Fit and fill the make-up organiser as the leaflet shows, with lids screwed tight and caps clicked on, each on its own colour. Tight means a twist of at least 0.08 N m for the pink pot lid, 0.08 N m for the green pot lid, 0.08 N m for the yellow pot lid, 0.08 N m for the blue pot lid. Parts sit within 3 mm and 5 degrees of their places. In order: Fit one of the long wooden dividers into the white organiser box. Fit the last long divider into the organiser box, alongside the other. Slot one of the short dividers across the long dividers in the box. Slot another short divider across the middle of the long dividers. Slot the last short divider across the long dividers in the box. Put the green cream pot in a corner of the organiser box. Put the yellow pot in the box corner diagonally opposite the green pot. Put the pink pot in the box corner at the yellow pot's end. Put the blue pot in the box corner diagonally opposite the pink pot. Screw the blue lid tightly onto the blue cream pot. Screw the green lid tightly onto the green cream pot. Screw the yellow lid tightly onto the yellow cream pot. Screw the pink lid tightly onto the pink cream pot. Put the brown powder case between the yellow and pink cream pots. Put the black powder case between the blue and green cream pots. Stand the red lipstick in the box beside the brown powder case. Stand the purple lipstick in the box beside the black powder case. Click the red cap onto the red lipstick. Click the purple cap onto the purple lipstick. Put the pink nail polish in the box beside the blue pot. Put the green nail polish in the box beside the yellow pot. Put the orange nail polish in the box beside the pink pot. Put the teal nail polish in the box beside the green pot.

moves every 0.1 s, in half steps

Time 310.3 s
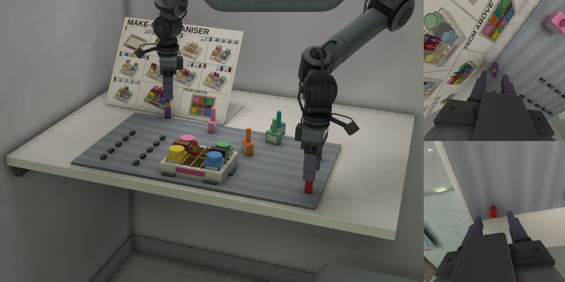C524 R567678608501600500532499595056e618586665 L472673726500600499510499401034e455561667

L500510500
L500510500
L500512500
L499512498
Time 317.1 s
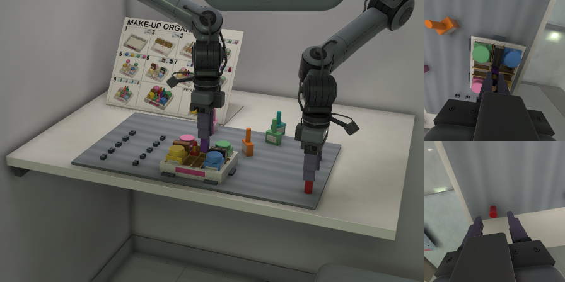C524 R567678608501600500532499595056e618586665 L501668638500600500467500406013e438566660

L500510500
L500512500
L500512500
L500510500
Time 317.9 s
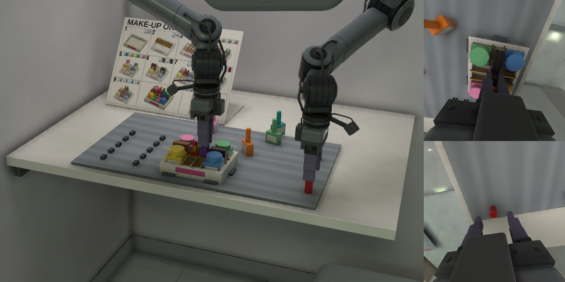C524 R567678608501600500532499595056e618586665 L501673638500600500467500406013e438568659

L500510500
L500510500
L500510500e503500503
L500512500
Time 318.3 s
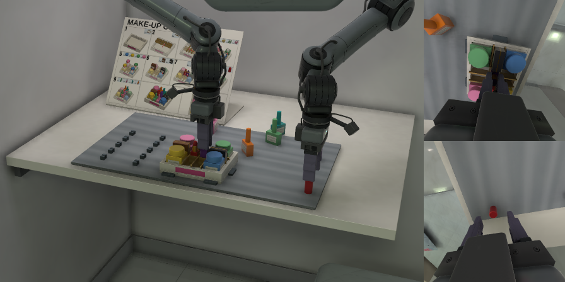C524 R567678608501600500532499595056e618586665 L501675638500600500467500406013e439569658

L500512500
L500510500
L498510501
L500510500
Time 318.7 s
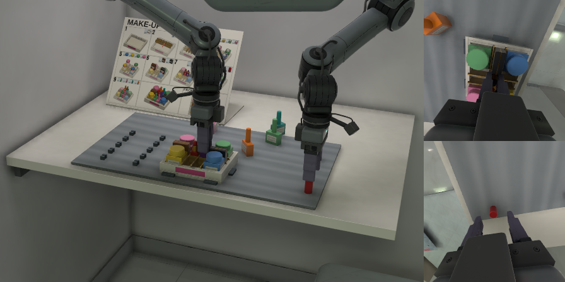C524 R567678608501600500532499595056e618586665 L501677638500600500467500406013e439570658

L500510500
L500508500
L500500500
hold
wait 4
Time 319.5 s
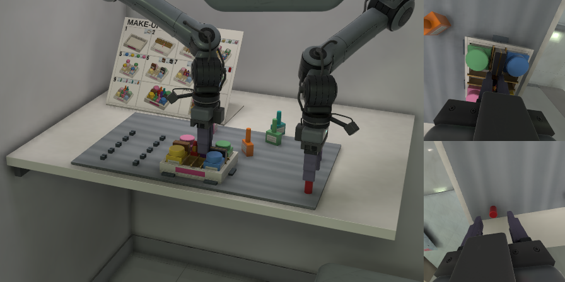C524 R567678608501600500532499595056e618586665 L501678638500600500467500406013e439571658

L500500500500500500519
hold
hold
hold
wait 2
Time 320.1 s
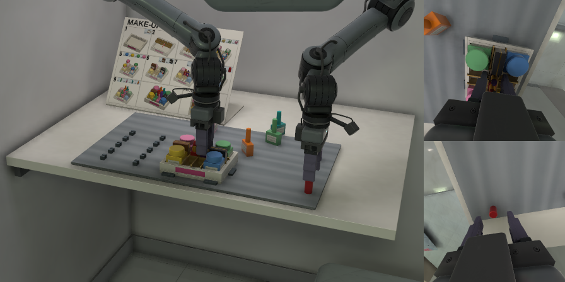C524 R567678608501600500532499595056e618586665 L501678638500600500467500406032e439571658

hold
hold
R500500500500500500480 L500490500
L500476500
L499458502
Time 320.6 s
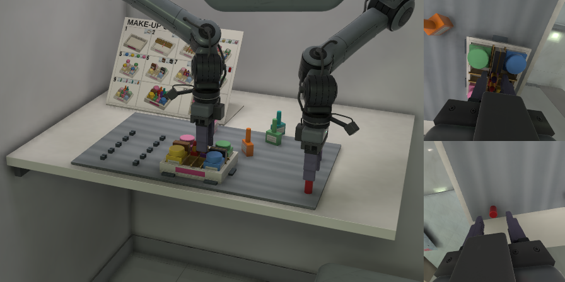C524 R567678608501600500532500595051e618586665 L502675638500600500467500406032e438570658

L500446508
L503448534
L507460564498498501500
Re507502494 L507474583498496501500e503462518
